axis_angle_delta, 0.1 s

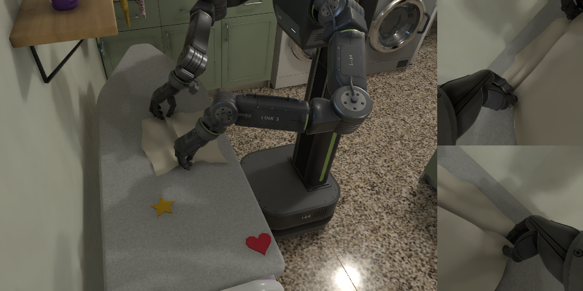R 587 159 891, 1 0 -100, 100 -9 1, 9, tips 13 32 102, 17 50 104, 3 56 104, -10 52 102, -23 54 92. L 561 374 891, 1 0 -100, -100 9 -1, 0, tips 16 -40 103, 18 -51 105, 4 -34 103, -11 -40 103, -23 -41 92. Camera 656 1025 1563, -20 -70 -69, -96 28 -1

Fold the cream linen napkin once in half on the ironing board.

right position: 0.6 -0.1 -0.3; gripper: 1.4; thumb: 0.0 -0.4 0.2; index: 0.0 0.2 0.0; middle: 0.0 0.1 0.1; ring: 0.0 -0.2 0.0; little: 0.0 -0.2 0.0
left position: 0.1 0.0 -0.2; rotation: 0.43 0.89 0.14 0.1; thumb: 0.4 -3.6 -2.7; index: -0.2 2.2 -1.0; middle: 0.1 0.7 -0.5; ring: 0.0 0.0 0.0; little: 0.0 -0.1 0.0
